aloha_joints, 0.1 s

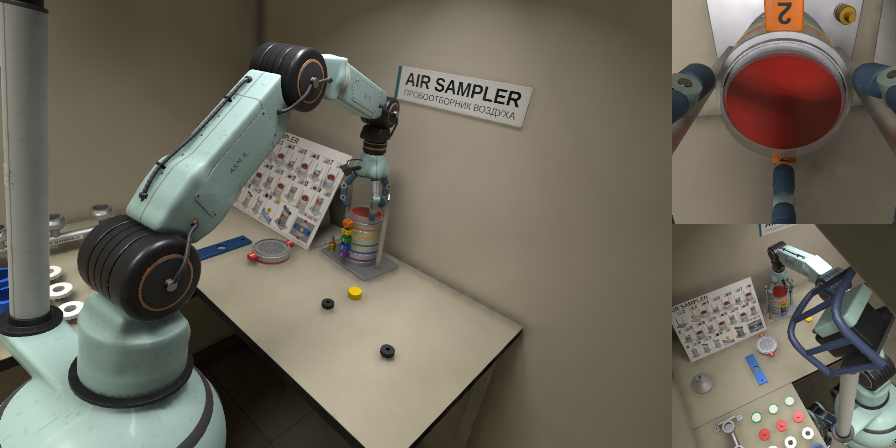R joints 1 34 66 0 69 -45, 591 -12 170, 1 -1 -100, 72 70 0, 98, tips 0 -57 147, 49 28 147, -50 28 147. Torso joints 202. Base. Camera -297 -462 586, 77 47 -43, 56 -82 10
[0.017, 0.596, 1.149, -0.004, 1.209, -0.789, 0.69, 0.000, -0.057, 0.147, 0.049, 0.028, 0.147, -0.050, 0.028, 0.147, 0.202, 0.000, 0.000, 0.000]

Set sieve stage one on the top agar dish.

[0.011, 0.526, 1.209, -0.005, 1.218, -0.783, 0.69, 0.000, -0.057, 0.147, 0.050, 0.028, 0.147, -0.050, 0.029, 0.147, 0.202, 0.000, 0.000, 0.000]
